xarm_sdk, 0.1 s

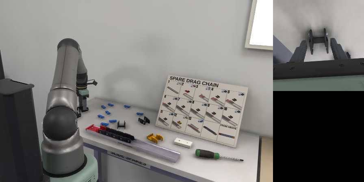R 558 364 29, 0 0 -100, -46 -89 0, 54. Base. Camera -469 -567 603, 83 45 -32, 48 -88 2
arm.set_servo_cartesian([557.5, 364.4, 29.2, 179.8, 0.2, -27.5])
arm.set_gripper_position(419)
base.move(0.0, 0.0, 0.0)

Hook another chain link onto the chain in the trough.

arm.set_servo_cartesian([557.6, 364.4, 26.2, 179.9, 0.2, -27.5])
base.move(0.0, 0.2, 0.0)
